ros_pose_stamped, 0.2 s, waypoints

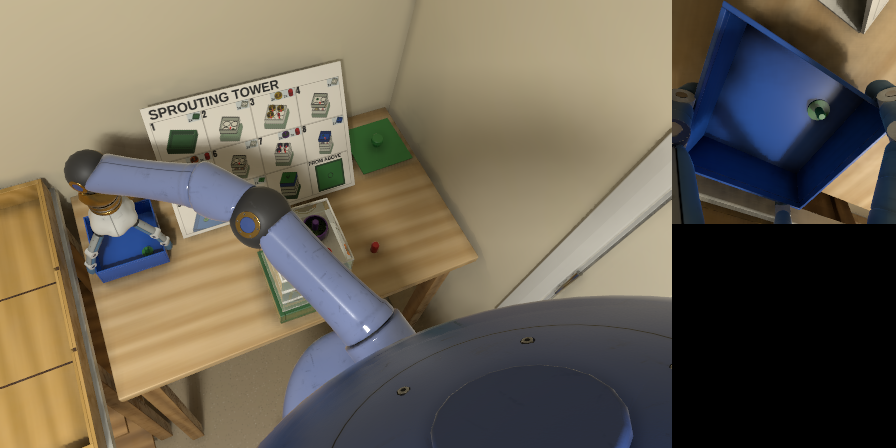R 583 358 41, 0 0 -100, -100 1 0, 142, tips 0 -83 145, 76 42 142, -78 43 141. Base. Camera -35 242 1047, 42 -27 -86, -41 -91 9
pose: {position: {x: 0.5827, y: 0.3584, z: 0.0410}, orientation: {x: -0.705, y: 0.710, z: -0.001, w: 0.002}}
gripper: {position: 0.1421}
thumb: {thumb_x: 0.0000, thumb_y: -0.0832, thumb_z: 0.1445}
index: {index_x: 0.0756, index_y: 0.0424, index_z: 0.1424}
middle: {middle_x: -0.0777, middle_y: 0.0428, middle_z: 0.1413}
base: {forward: 0.0000, left: 0.0000, turn_left: 0.000}

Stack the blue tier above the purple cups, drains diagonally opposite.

pose: {position: {x: 0.5816, y: 0.3578, z: 0.0597}, orientation: {x: -0.700, y: 0.714, z: 0.000, w: 0.000}}
gripper: {position: 0.1414}
thumb: {thumb_x: 0.0000, thumb_y: -0.0716, thumb_z: 0.1478}
index: {index_x: 0.0551, index_y: 0.0333, index_z: 0.1493}
middle: {middle_x: -0.0572, middle_y: 0.0330, middle_z: 0.1485}
